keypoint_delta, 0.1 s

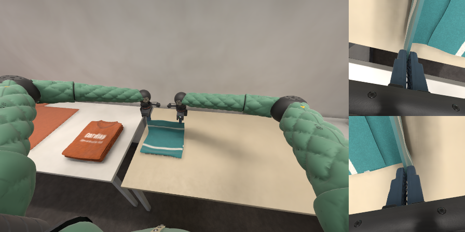R 46 606 627, 1 100 5, 12 -5 99, 4. L -192 606 656, 1 100 5, -13 6 -99, 4. Base. Camera 748, 0 66 75, 100 0 0

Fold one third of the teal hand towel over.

R497487474500500503501498512 L497487475500501503501498512 B500500500
